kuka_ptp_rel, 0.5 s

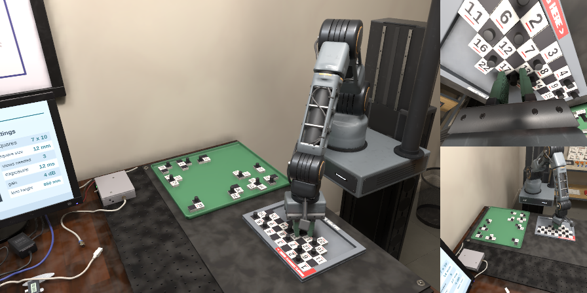R joints -33 38 109 0 33 -28, 421 237 810, -1 0 -100, 87 -48 -1, 23. Torso joints 475. Base. Camera 936 817 1441, -39 -80 -45, -89 46 -4

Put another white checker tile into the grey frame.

PTP_REL {A1 0.12, A2 -1.45, A3 0.17, A4 -0.02, A5 1.27, A6 -0.10}
GRIP(18.7)
